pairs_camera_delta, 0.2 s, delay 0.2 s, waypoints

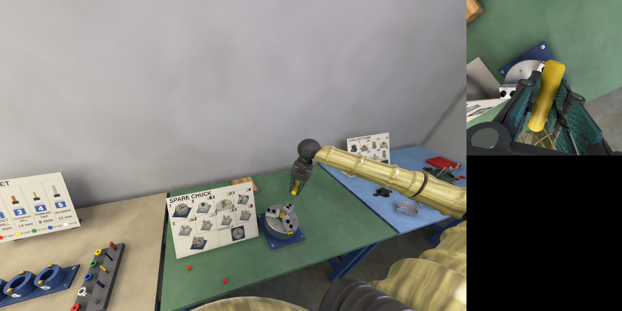R 311 164 778, -1 83 56, 85 31 -44, 20. Base. Camera 834, 0 -82 -57

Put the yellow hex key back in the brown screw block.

position x=-1 y=-13 z=-9 rotation rx=+0.1 ry=-0.3 rz=-0.2 grip=-20 | base forward=+0 left=+0 turn_left=+0.0
